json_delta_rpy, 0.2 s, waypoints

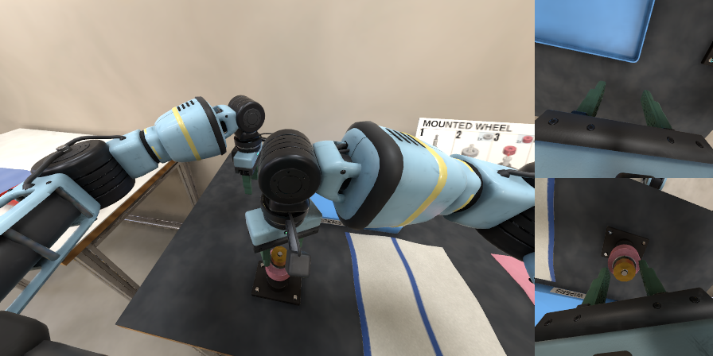R 381 23 984, 0 0 -100, -50 87 0, 48. L 599 138 967, 0 -1 -100, -100 2 0, 59. Base. Camera 201 16 1316, 77 14 -63, 18 -98 0

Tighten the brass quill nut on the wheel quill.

{"right": {"position": {"x": -0.1, "y": 0.1, "z": 1.1}, "rotation": {"roll": 0.3, "pitch": 0.0, "yaw": 24.8}}, "left": {"position": {"x": 0.0, "y": 0.0, "z": 0.6}}, "base": {"forward": 0.1, "left": -0.1, "turn_left": 0.0}}
